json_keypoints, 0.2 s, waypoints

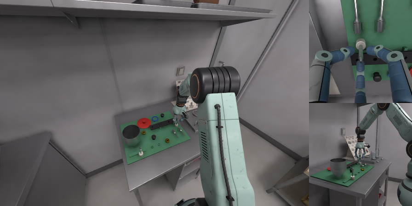R 447 -260 84, 0 0 -100, 65 76 0, 28, tips 0 -22 146, 19 11 147, -19 11 147. Base. Camera 48 167 665, 70 -39 -60, -49 -87 0
{"arm": {"points": [446.7, -259.4, 203.8, 431.2, -278.2, 83.9, 462.1, -241.6, 83.7], "thumb": [0.0, -21.9, 146.4], "index": [19.1, 11.0, 146.9], "middle": [-19.0, 11.0, 146.8]}, "base": [0.0, 0.0, 0.000]}

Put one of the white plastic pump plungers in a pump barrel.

{"arm": {"points": [446.5, -259.3, 201.9, 431.0, -278.1, 81.9, 462.0, -241.5, 81.8], "thumb": [0.0, -22.8, 146.3], "index": [19.0, 10.9, 147.0], "middle": [-18.9, 10.9, 146.9]}, "base": [-0.1, -0.2, 0.000]}
